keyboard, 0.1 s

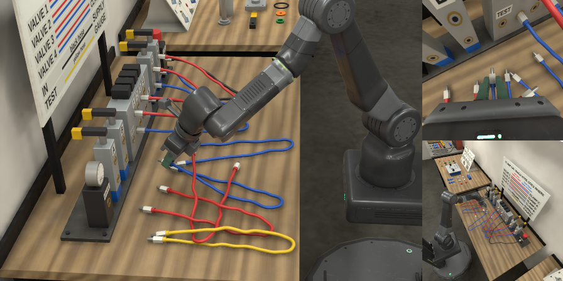R -157 962 1396, -44 86 26, 50 0 87, 15. Base. Camera 1025, -3 54 84, 100 5 0

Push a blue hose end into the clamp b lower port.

> x15
